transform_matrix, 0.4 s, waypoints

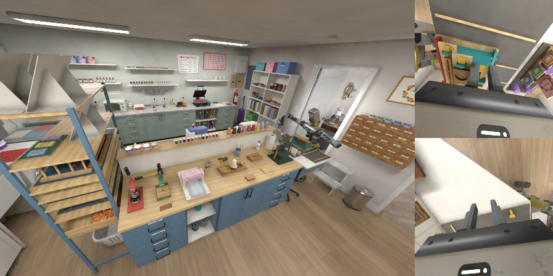R 462 -260 117, 4 -4 -100, -96 -27 -3, 30. L 284 358 174, 7 -19 -98, 94 34 0, 19. Base. Camera 2055 2062 1199, -8 -87 -49, -100 6 5
right matrix: 0.270 -0.962 0.041 0.462 -0.961 -0.272 -0.042 -0.260 0.051 -0.028 -0.998 0.117; gripper: 0.030
left matrix: -0.330 0.941 0.069 0.284 0.923 0.337 -0.185 0.358 -0.198 0.003 -0.980 0.174; gripper: 0.019
base: 0.000 0.000 0.000

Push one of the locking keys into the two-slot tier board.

left matrix: -0.330 0.942 0.068 0.287 0.923 0.337 -0.185 0.350 -0.197 0.002 -0.980 0.174; gripper: 0.000
